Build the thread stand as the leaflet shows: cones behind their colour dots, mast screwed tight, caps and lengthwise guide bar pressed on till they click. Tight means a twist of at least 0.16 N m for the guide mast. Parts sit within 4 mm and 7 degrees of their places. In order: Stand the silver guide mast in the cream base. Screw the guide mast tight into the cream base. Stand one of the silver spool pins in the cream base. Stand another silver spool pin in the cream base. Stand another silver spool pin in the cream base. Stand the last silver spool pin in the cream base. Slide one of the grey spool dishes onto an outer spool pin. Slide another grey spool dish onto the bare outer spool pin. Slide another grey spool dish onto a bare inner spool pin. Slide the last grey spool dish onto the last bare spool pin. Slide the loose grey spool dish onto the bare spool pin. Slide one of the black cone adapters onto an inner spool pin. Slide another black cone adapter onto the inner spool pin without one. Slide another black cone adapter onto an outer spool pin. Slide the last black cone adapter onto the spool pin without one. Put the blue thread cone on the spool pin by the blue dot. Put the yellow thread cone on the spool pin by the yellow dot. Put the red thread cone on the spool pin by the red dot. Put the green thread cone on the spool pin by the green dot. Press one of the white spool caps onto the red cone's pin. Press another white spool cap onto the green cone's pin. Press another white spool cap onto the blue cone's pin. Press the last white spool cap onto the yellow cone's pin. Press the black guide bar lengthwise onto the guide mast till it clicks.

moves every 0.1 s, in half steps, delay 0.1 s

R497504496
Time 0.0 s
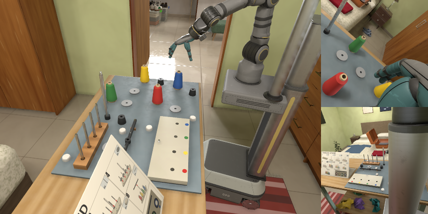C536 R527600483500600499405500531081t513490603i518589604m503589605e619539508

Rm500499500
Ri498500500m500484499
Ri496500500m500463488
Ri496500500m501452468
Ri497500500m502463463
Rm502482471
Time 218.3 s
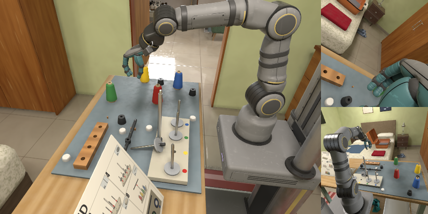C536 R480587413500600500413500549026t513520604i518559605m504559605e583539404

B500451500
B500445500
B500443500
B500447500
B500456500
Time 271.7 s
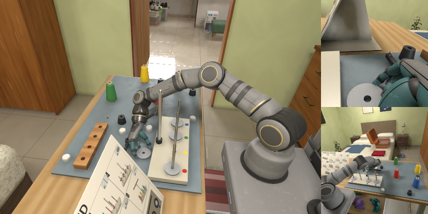C536 R487662393541580456428499430037t514504604i513572605m505537562e548588412

Rt499512500i501489500m500500497
Rt499512500
Rt499514499i500489499m500500497
Rt499513499
R500512500m500500497
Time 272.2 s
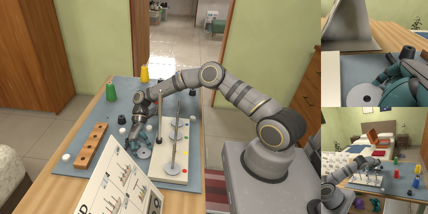C536 R487662393542580456428499430035t515506605i513570605m505537558e548588412

R500496500
R500476500
R500444500m500500498
R500416500
R501386498498500499500
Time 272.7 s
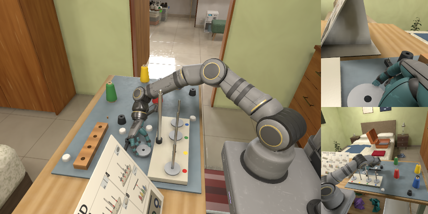C536 R487656393541580456428499430034t513507604i512570605m505537555e549585412

R501364498t501511500m500501498
R504350491
R511346478
R523356453
R540370433
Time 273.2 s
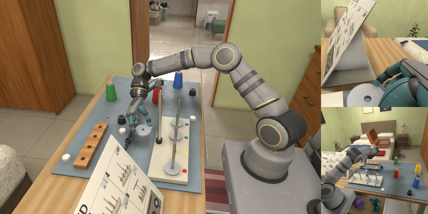C536 R488627391541580456428499431035t513506605i512570605m505538553e555570408

R567392435
R593412454
R602436487
R594454512
R575472525
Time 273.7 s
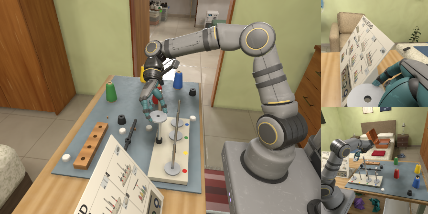C536 R502605382541580456428499431035t513507605i512570605m505538553e569551397

R554484526
R533496518
hold
hold
hold
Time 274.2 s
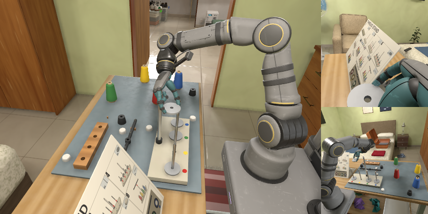C536 R511600386541580456428499431035t513506605i512570605m505538553e576546393

hold
B500501500
Rt502512499 B500509500
B501524500
B501539500
B501548500
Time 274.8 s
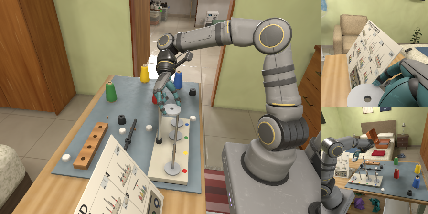C536 R511601383541579455428498431035t514507605i512570605m505538553e575547388

B501551500
R499502502 B501546500
B500535500
B500520500
hold
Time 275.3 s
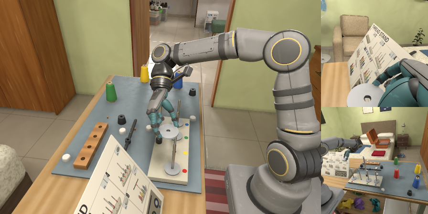C536 R507600357542580456428499430035t515507604i512570605m505538553e572546364

hold
hold
hold
hold
hold
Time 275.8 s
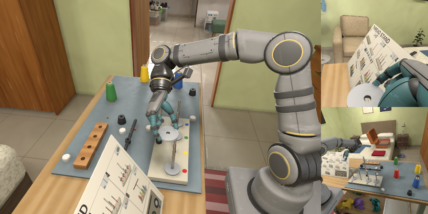C536 R507600356542579456428499430035t515507604i512570605m505538553e572546363

R499504502
R503506508500508500500t499511499
R508512520500516500500
R515522534500528500500
R519530547500540500500
R523536562500552500500
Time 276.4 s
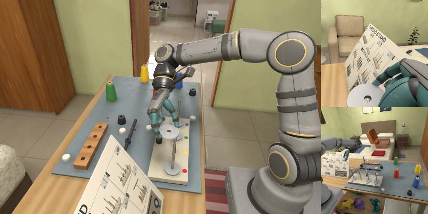C536 R508600358538579453423499436035t514507604i512570605m505538553e574546362

R529542572500562500500
R532544580500568500500
R536546582500570500500
R538548583501572498500
R538548583501572498500
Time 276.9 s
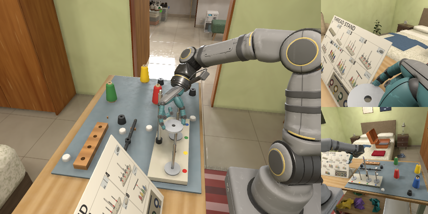C536 R513606372517579441404499471035t513507604i512570605m505538553e580543357

R536548582503572499500
R536546582503572499500t502511500
R535546579500570500500
R534546577500568500500
R531542569500562500500
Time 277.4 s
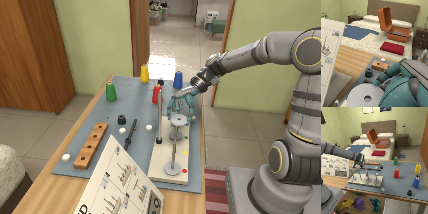C536 R519613388487579441402499520035t514507604i512570605m505538553e583541353

R527538560501554498500
R519532543501540498500
R514526531501530498500
R506520519
R504516511
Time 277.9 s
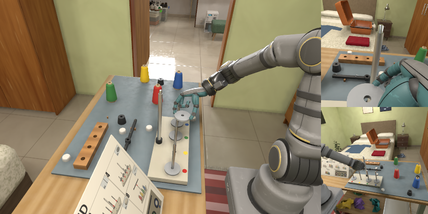C536 R524618399468579448414500552035t515507605i512570605m505538553e585540351

hold
Rt500512499
hold
hold
R488514488
R480518477
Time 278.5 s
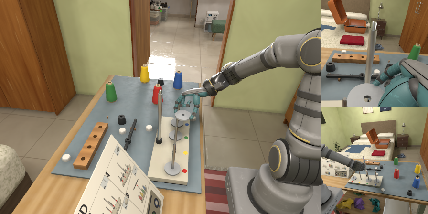C536 R524618400466580450416500555035t515507604i512570605m505538553e585540351

R471522464
R467526457
R472530462
R478534472
R486538484
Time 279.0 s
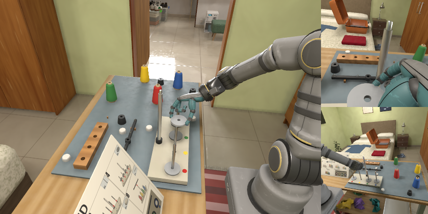C536 R520620394467580450416500555035t514507604i512570605m505538553e583540348

R493540492
R496546498
R498556499
R500574500
R498590499e514524571
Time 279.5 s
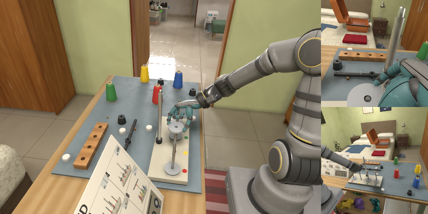C536 R518627392467580450416500555035t514507604i512570605m505538553e583541351

R499610502e516536590
R499620502e520548601
R498618499e515554596
R498608499
R500588500t499511499
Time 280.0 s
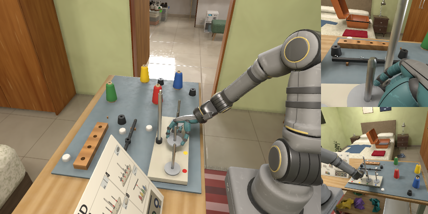C536 R518645392466579449416499555035t514507604i512570605m505538553e586548368

R500568500t499508500i501491500
Rt500503500i500497500
Rt501500500i500501500
Rt501499500i500501500
Rt501498500i500502500
